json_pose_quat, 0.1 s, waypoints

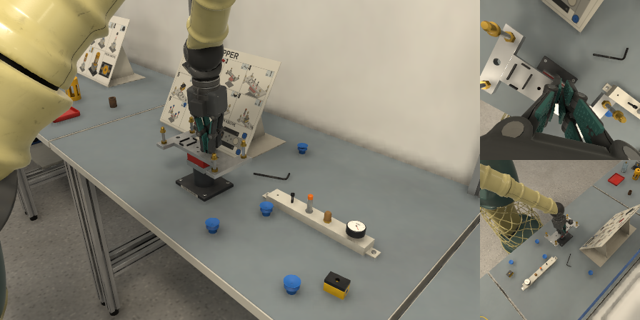R 685 -132 125, 7 1 -100, 4 -100 -1, 8. Camera -61 -647 576, 76 44 -48, 50 -87 -1
{"arm": {"position": [0.685, -0.132, 0.125], "rotation": [0.006, -0.999, -0.019, -0.035], "gripper": 0.008}}

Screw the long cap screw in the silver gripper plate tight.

{"arm": {"position": [0.681, -0.142, 0.125], "rotation": [-0.012, -0.945, 0.326, -0.032], "gripper": 0.000}}
